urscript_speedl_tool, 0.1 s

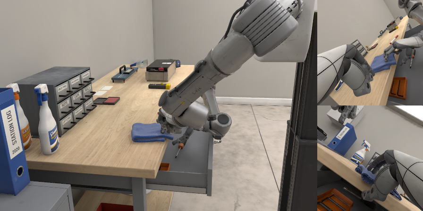R 33 531 1170, -79 61 -6, -61 -79 -5, 60, tips 12 14 134, 26 89 136, 7 89 136, -11 44 71. L 24 432 1001, -20 88 42, 38 47 -80, 0, tips 23 -48 87, 19 -52 135, 7 -47 80, -11 -43 71. Camera 688, -1 32 95, 100 3 0

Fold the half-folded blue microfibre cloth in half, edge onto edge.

speedl(in_tool([-0.001, 0.011, -0.003, 0.00, 0.00, 0.00]), a=5) # right
rq_move(151) # right
set_thumb([0.007, 0.033, 0.000]) # right
set_index([0.000, -0.031, 0.000]) # right
set_middle([0.000, -0.039, 0.000]) # right
set_ring([0.000, 0.000, 0.000]) # right
speedl(in_tool([0.000, 0.000, 0.000, 0.00, 0.00, 0.00]), a=5) # left
rq_move(255) # left
set_thumb([0.000, 0.000, 0.000]) # left
set_index([0.000, 0.000, 0.000]) # left
set_middle([0.000, 0.000, 0.000]) # left
set_ring([0.000, 0.000, 0.000]) # left
